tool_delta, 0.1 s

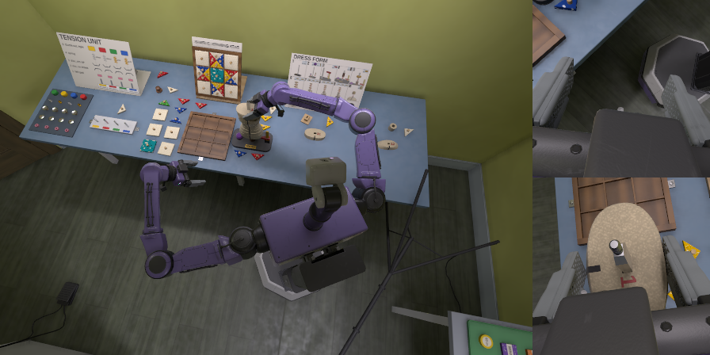R -88 1033 734, -70 70 12, 17 1 99, 77. L -307 1083 439, 64 71 30, 42 0 -91, 89. Base. Camera 1331, -1 93 36, 100 1 0

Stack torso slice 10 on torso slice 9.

R489500510500500500490 L500500500 B500500500
